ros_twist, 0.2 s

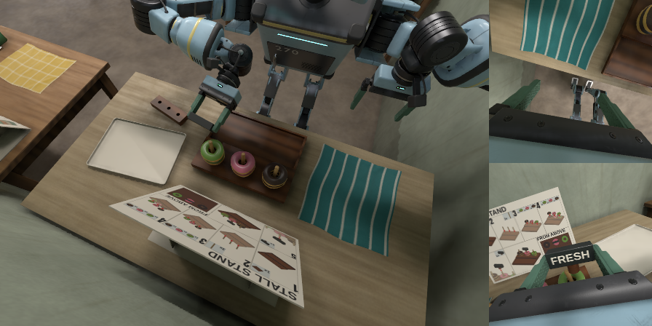R 576 -189 989, 92 -21 -32, -23 -97 -3, 79. L 402 261 1026, 0 0 -100, 0 -100 0, 110. Base. Camera 890 47 1509, -40 -14 -91, -34 94 0

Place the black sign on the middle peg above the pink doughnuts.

right_twist: {linear: {x: 0.027, y: 0.166, z: 0.000}, angular: {x: -0.10, y: -0.48, z: 0.23}}
right_gripper: {position: 0.073}
left_twist: {linear: {x: 0.000, y: 0.000, z: 0.000}, angular: {x: 0.00, y: 0.00, z: 0.00}}
left_gripper: {position: 0.110}
cmd_vel: {linear: {x: 0.000, y: 0.000}, angular: {z: 0.00}}
